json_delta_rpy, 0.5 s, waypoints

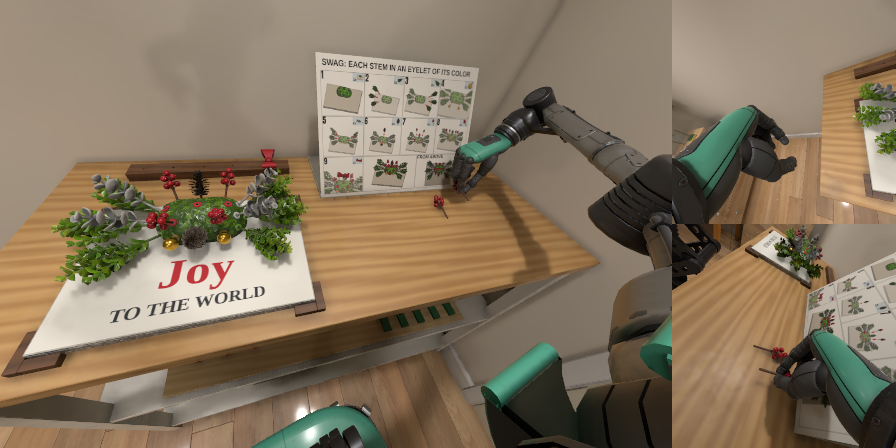R 463 -565 849, -15 7 -99, 30 95 2, 0, tips 15 38 125, 17 53 126, 6 44 69, -10 41 61, -21 40 55. L 443 314 1054, 9 4 -100, -93 -34 -10, 10, tips 15 -29 125, 16 -65 126, 6 -43 74, -10 -40 66, -22 -39 60. Base. Head -26 32. Camera 202 -39 1163, 58 -37 -72, -42 -90 12

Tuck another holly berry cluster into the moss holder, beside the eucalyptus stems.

{"right": {"position": {"x": 25.4, "y": 156.4, "z": 104.0}, "rotation": {"roll": -2.9, "pitch": -17.6, "yaw": -27.3}, "thumb": {"thumb_x": 0.7, "thumb_y": 5.0, "thumb_z": -1.6}, "index": {"index_x": 0.8, "index_y": -4.4, "index_z": -1.6}, "middle": {"middle_x": 0.0, "middle_y": 0.0, "middle_z": 0.2}, "ring": {"ring_x": -0.1, "ring_y": 0.0, "ring_z": -0.2}, "little": {"little_x": 0.3, "little_y": 0.1, "little_z": 0.1}}, "left": {"position": {"x": 0.1, "y": 0.0, "z": -0.1}, "grip": 0.10, "thumb": {"thumb_x": 0.1, "thumb_y": 0.1, "thumb_z": 0.0}, "index": {"index_x": -0.1, "index_y": -0.3, "index_z": 0.0}, "middle": {"middle_x": 0.0, "middle_y": -0.4, "middle_z": -0.4}, "ring": {"ring_x": 0.0, "ring_y": 0.2, "ring_z": -0.5}, "little": {"little_x": 0.2, "little_y": 0.0, "little_z": 0.0}}, "head": {"pan": 0.1, "tilt": 0.0}}
